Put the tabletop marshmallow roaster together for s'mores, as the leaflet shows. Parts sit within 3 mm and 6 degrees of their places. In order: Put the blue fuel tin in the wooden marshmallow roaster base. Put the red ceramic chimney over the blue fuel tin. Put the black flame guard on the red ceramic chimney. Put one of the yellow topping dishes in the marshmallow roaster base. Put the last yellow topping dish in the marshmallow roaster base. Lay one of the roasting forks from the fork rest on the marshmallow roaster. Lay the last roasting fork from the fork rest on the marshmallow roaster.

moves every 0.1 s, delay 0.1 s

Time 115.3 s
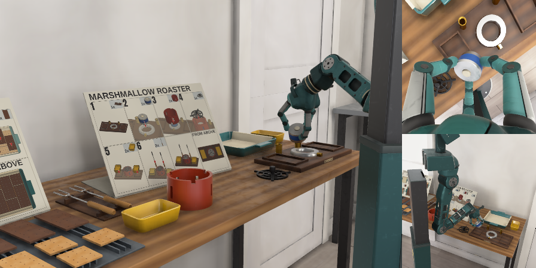C511 R579565623496592540594517470049t500467652i527516652m471517652e621534536

Ri480491492m521486490 B507499481
Ri480491492m521486490
Ri480491492m521486490
R499499498i480491492m521486490
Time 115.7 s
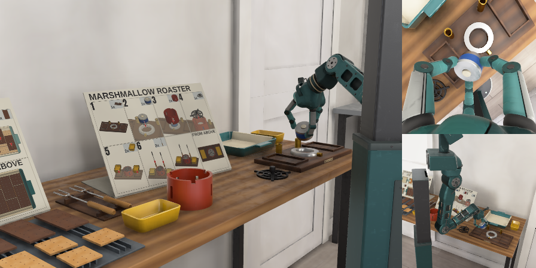C511 R585565629498592540592517464049t500467652i527516652m471517652e621534539

Ri480491492m521486490
Ri480491492m521486490
R501500501i480491492m521486490
Ri480491492m521486490
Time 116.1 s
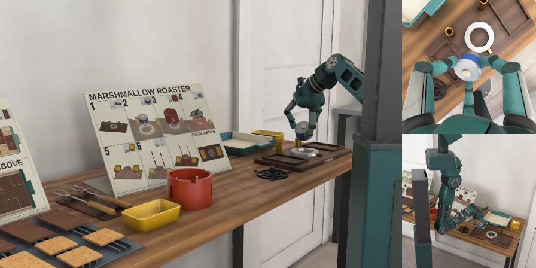C511 R584565628498592540592517465049t500467652i527516652m471517652e622534539

Ri480491492m521486490
Ri480491492m521486490
Ri480491492m521486490
Ri480491492m521486490
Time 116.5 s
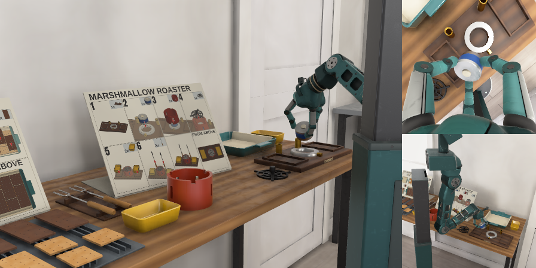C511 R585565628498592540592517465049t500467652i527516652m471517652e622534539

R501500502499501501500i480491492m521486490
R501500505498503503500i480491492m521486490
R502501509495507506500i480491492m521486490
R504502514493511508500i480492492m521486490
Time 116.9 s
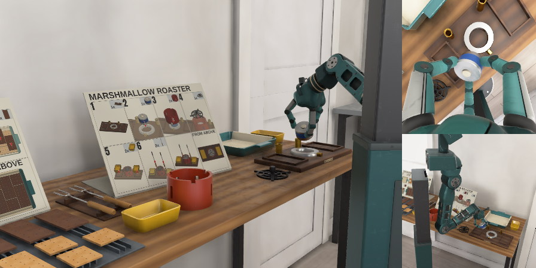C511 R585565630497592538590519462049t500467652i527516652m471517652e621534540

R506501519491514510500i480492492m521486490
R507502523489516512500i480492492m521486490
R508502524488517513500i480492492m521486490
R508502525487517513500i480492492m521486490
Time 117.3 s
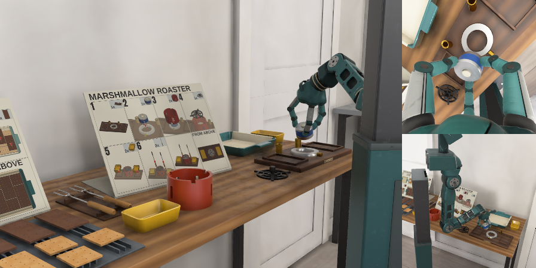C511 R587566638489596526577525441049t500467652i528516652m471517652e618535548

R509504523486517512500i480492492m521486490
R509507522486516512500i480492492m521485490
R508511518488514511500i480492492m521485490
R506515515490511509500i480492492m521485490
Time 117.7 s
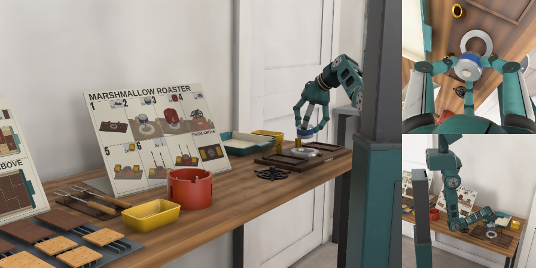C511 R590569647475596511555523420049t500467652i528516652m471517652e616535561

R504518509493508506500i480492492m521485490
R503519505496504503500i480492492m521485490
R501517502499502501500i480492492m521485490
R501512501i480492492m521485490
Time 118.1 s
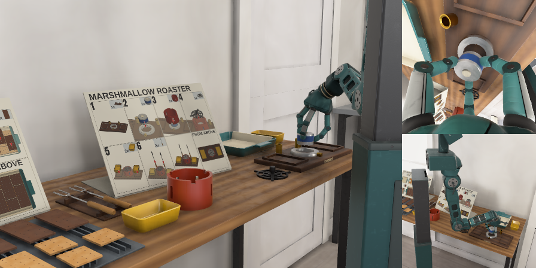C511 R592577650468595505546519413049t500467652i528516652m471517652e617535566

R500507499i480492492m521485490
Ri480492492m521485490
R500500500i480492492m521485490
Ri480492493m521485490
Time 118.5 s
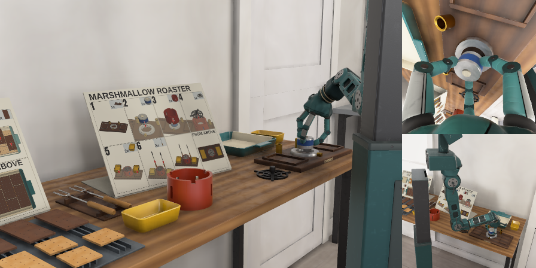C511 R592579650469595506545520413049t500467652i528516652m471517652e617535566

Ri480492493m521485490
R500500500499500499500i480492493m521485490
R500501500499500498500i480492492m521485490
R499502500500500497500i480492492m521485490
R499504501500500497500i480492492m521485490
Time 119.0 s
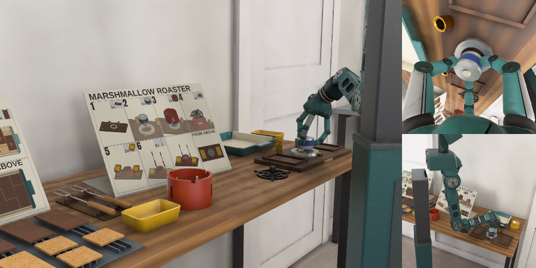C511 R592579650470595505546518413049t500467652i528516652m471517652e617535567

R499504500i480492492m521485490
R500504500i480492492m521485490
R500504500i480492492m521485490
R500505500t499515495i480492492m521485490
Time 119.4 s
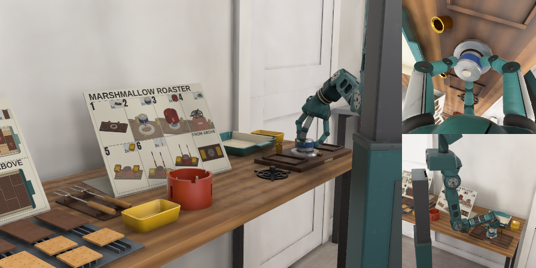C511 R592581650473596504546517413049t500467652i528516652m471517652e616535567

R500505500t499515495i480492492m521485490
R500505500t499515495i480492492m521485490
R500504500t499515495i480492492m521485490
Rt499515495i480492492m521485489
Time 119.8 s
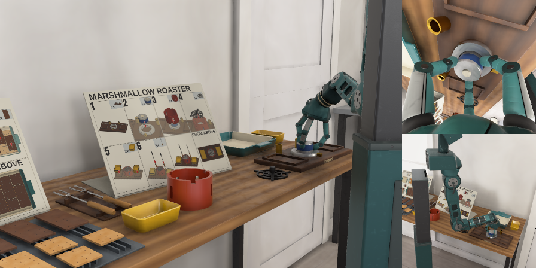C511 R592584650473596505546517413049t500467652i528516652m471517652e616535566

R500501500t499515495i480493492m521485489
Rt499515495i480493492m520485490
Rt499515495i480493492m520485491
Rt499515495i481493492m520485490
Rt499514496i482493494m519486492
Rt500506498i492497497m509494497
Rt500499500i500500501m500500501
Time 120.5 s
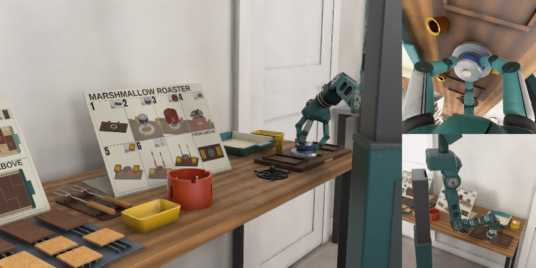C511 R592584650473596505546517413049t500467652i528516652m471517652e616535567

Ri501501500m499500500
Rt500499500i502501500m499500500
Rt500498500i502501500m499501499
R500501500t500496500i504502500m498501499
Rt500490500i512507500m491505500
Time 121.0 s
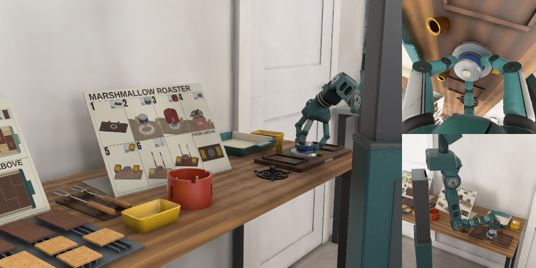C511 R592584650473596505546517413054t500464652i529517652m468519652e616535567

Ri514508500m493504500
Ri515509501m495503501
Ri514508501
Ri513507502
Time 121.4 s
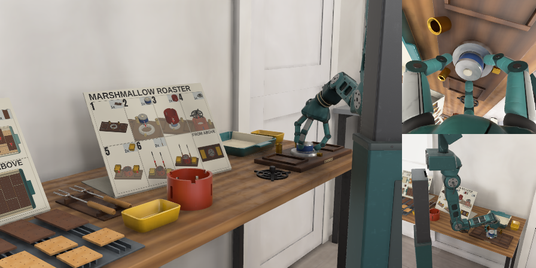C511 R591583651473596505546518413071t500455652i535520651m461523652e616535567

Ri513507502
R501500500
R501496499i513507502
R500488499500499500500
R497480498501498500500i507504501
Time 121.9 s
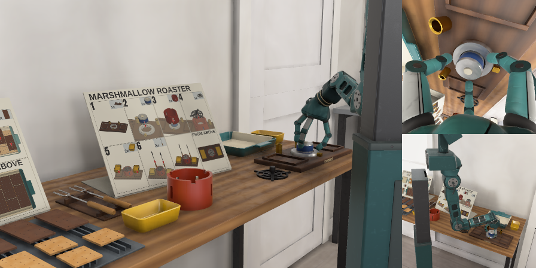C511 R591582650473596505546517413077t500455652i543525652m460523653e616535567

R493474497502496500500i494497500
R490474494502494499500i491495500
R489479493502494499500
R490486494502494499500i495497500
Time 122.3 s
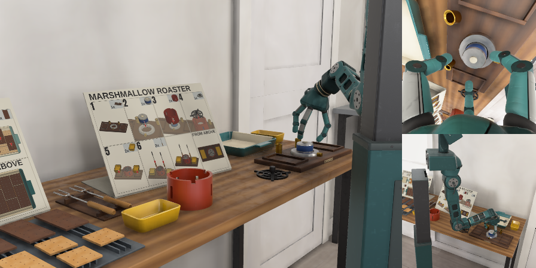C511 R589573649473596506551519416078t500455652i544525653m460523653e616535567

R493493496
R497497499500498500500
hold
R500500500
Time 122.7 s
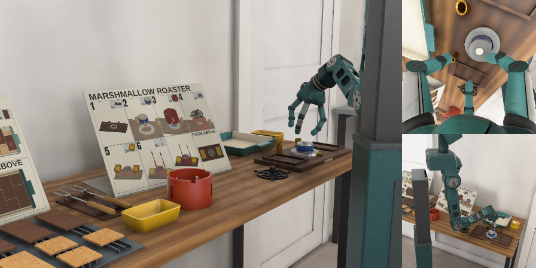C511 R586569647474596506556520419074t500455652i539523653m460523653e616535566

Rt500498501i501501500m499500500
R496497497501498499500t500493501i506503500m494503500
R491494494502494499500t500488500i511506499m490506499
R482489487504489498500t500484500i514508500m486508500
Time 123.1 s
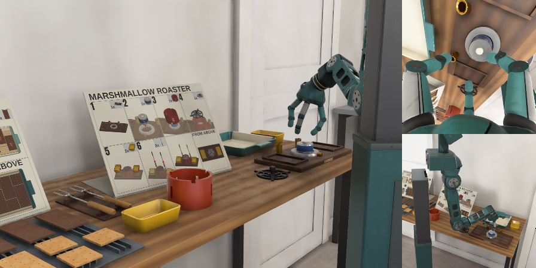C511 R586569647474597506556520420078t500452653i541524653m459524653e616535566

R474483480506483497500t500483500i515509500m485509500
R466478472508477496500t500482500i516509500m484509500
R460475467510473496500t500485500i515509500m485509500
R458477461511471496500i510506499
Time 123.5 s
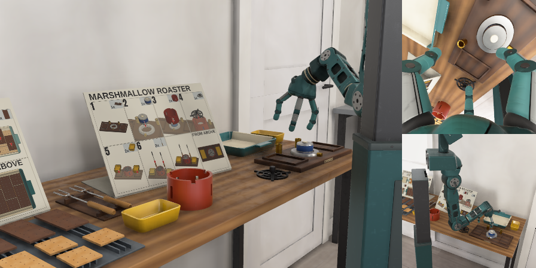C511 R576562640477597508574523437120t500431653i559534653m441534653e615535564

R458479458510469497500t500495499
R458483456509468497500t500498500
R458488455509467498500t500499500
R459494453508467499500
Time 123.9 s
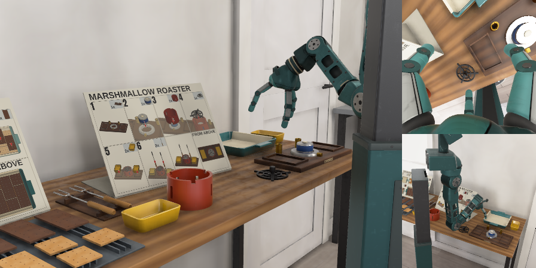C511 R558553623478597514594525478143t500421652i569540652m431540653e614535560

R459498452506466499500
R459502453505467499500
R459506453505467499500
R459510453504467499500
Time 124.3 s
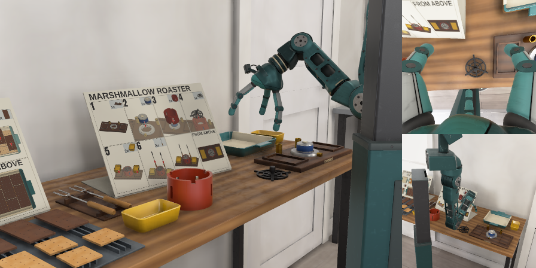C511 R541552604474596513594522526143t500420653i569540652m431540653e611535560

R460512452504468499500
R460513453503468499500
R461514453503468499500
R461513452504469499500
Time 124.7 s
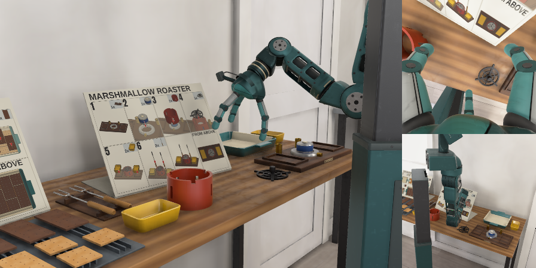C511 R524557584472596507573516567143t500420653i569540652m431540653e604534562

R462512450504469499500
R463509449505468499500
R464506449505468499500
R466503450505470499500
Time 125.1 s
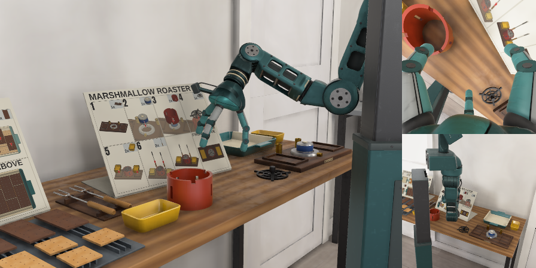C511 R509562563472596502537509593143t500420653i569540652m431540653e591531562

R470502452504472499500
R477504459504476500500
R484507469503482500500
R491508481501489500500
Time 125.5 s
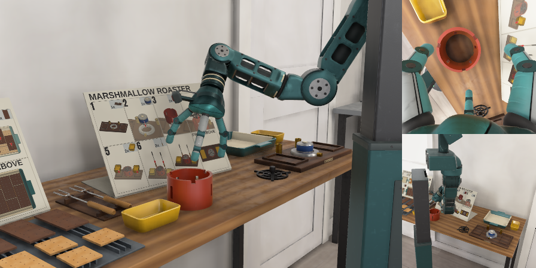C511 R496563544474597498497501600143t500420653i569540652m431540653e575525558

R496508492500495500500
R499506498
hold
hold
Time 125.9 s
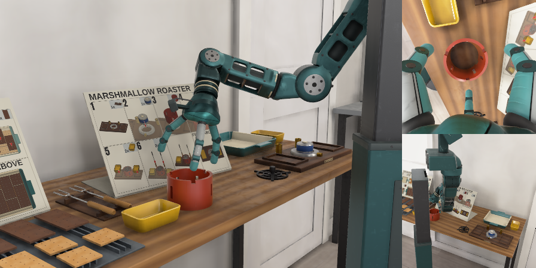C511 R494566539474597497487500599143t500420653i569540652m431540653e571523556

R500503500
R500507500
R500514500
R500518500
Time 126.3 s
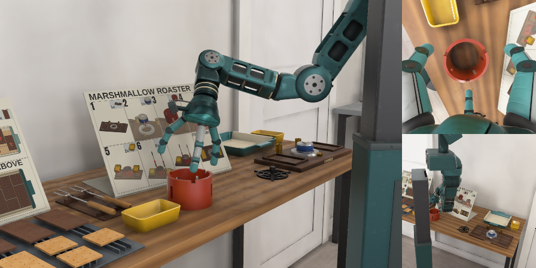C511 R494568539474597496487500599143t500420653i569540652m431540653e571523556

R501523499
R500524499
R500522500
R500517500
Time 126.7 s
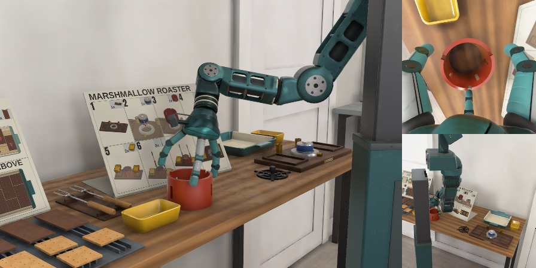C511 R494577538475597497487500599143t500420653i569540652m431540653e572523556

R500511500
R500506500
R500502500
hold
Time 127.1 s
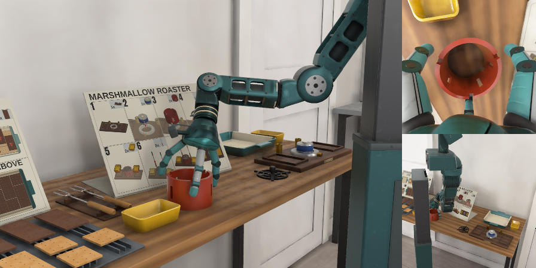C511 R494582538474597497487500599143t500420653i569540652m431540653e572523556

hold
Rt500506500i495497500m504498500
Rt500511500i490494500m509495500
Rt500511500i490494500m509495500
Rt500507500i490494500m509495500
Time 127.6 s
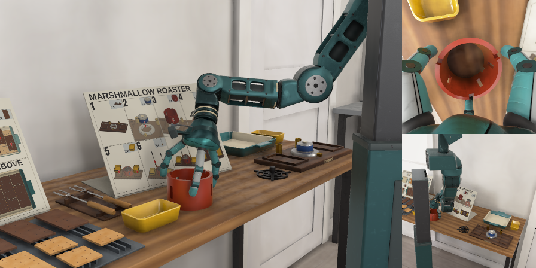C511 R494582538474597497487500599126t500429653i562536652m438536653e572523556

Rt500505500i490494500m509495500
Rt500504500i496497500m509495500
Rt500506500i501500500m498501500
Rt500500501i492496501m506497501
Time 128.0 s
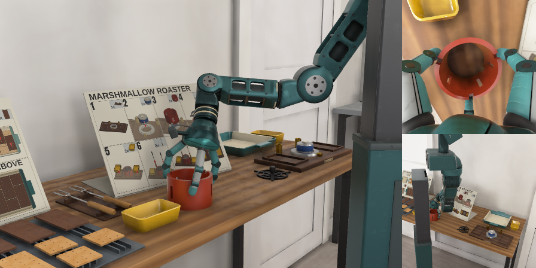C511 R494582539474597496487500599114t500435653i556532652m443533653e572523556

Rt500509501i478487500m520488500
Rt500520500i466481496m534481497
Rt500523499i464480494m536480495
hold
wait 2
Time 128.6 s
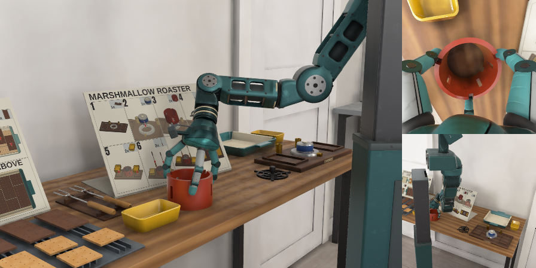C511 R494582539475597496487500599110t500436653i554531653m444532653e572523556

R500495500
R501490500
R500481501
R502475503500502501500
R506471511499506501500
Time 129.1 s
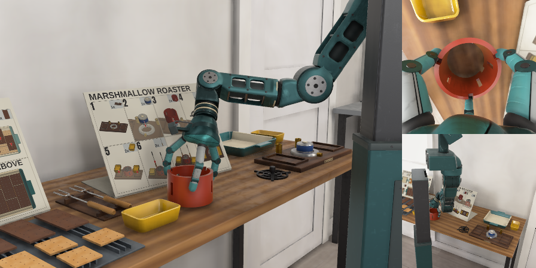C511 R494579539475597497487500599110t500436653i554531653m444532653e572523556

R511475520499510500500
R517481532498516500500
R523488540498521500500
R529491546497524501500
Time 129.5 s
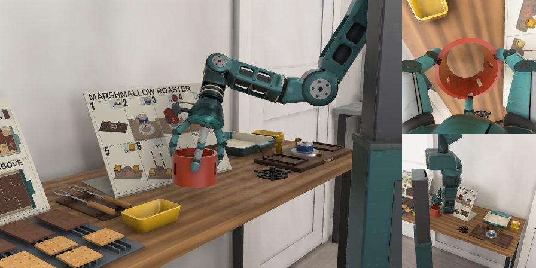C511 R498569546474596499501502600110t500436653i554531653m444532653e578526559

R531490547497526501500
R533488546497527501500
R534486545498526501500
R534484544499526501500
